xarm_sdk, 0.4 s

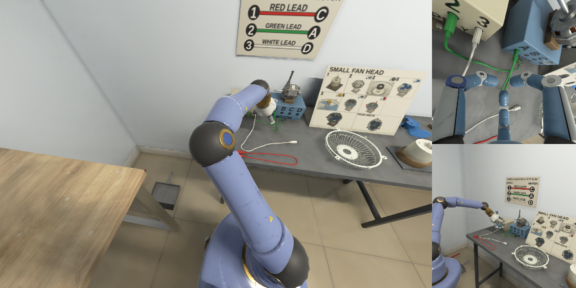R 637 -2 888, 51 -38 -77, -23 -92 31, 23, tips 0 -20 133, 17 10 132, -17 10 132. Base. Camera 16 164 1351, 64 11 -76, 17 -99 0
arm.set_servo_cartesian([636.5, -2.1, 887.9, 158.0, -33.8, -1.1])
arm.set_gripper_position(138)
arm.move_thumb(0.0, -19.6, 132.7)
arm.move_index(16.6, 9.8, 132.4)
arm.move_middle(-17.2, 9.5, 132.5)
base.move(0.0, 0.0, 0.0)

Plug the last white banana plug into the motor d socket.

arm.set_servo_cartesian([601.5, -56.2, 884.2, 158.5, -32.8, -28.2])
arm.set_gripper_position(139)
arm.move_thumb(0.0, -20.1, 132.7)
arm.move_index(16.4, 9.7, 132.2)
arm.move_middle(-18.0, 10.3, 132.6)
